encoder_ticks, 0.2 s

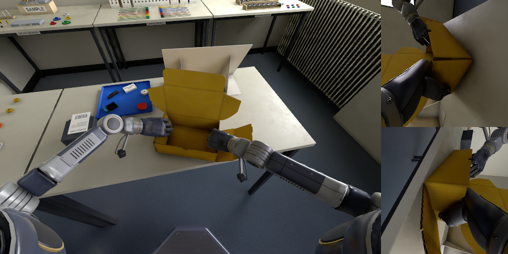R joints 66 54 -113 105 25 -25 -35, 505 -110 879, 75 -9 -65, 11 99 0, 0, tips 15 35 124, 23 47 124, 7 47 125, -11 43 56, -22 42 51. L joints 59 55 -92 88 93 -43 -104, 542 123 891, 65 -16 -74, 20 98 -4, 19, tips 16 -33 123, 21 -69 126, 4 -66 124, -12 -62 121, -28 -64 109. Torso joints 608. Base. Head 0 52. Camera 108 0 1462, 62 0 -78, 0 -100 0
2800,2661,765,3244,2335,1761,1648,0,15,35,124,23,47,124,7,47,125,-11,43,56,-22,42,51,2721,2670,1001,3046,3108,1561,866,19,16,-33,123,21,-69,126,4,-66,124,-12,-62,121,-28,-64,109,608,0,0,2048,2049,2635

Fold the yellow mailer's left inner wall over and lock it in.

2804,2657,760,3239,2328,1771,1643,0,17,69,108,16,24,109,6,41,122,-11,43,56,-22,42,51,2680,2708,999,3037,3089,1542,964,16,16,-34,123,20,-69,126,4,-67,124,-12,-63,121,-28,-64,109,607,0,0,2048,2051,2634
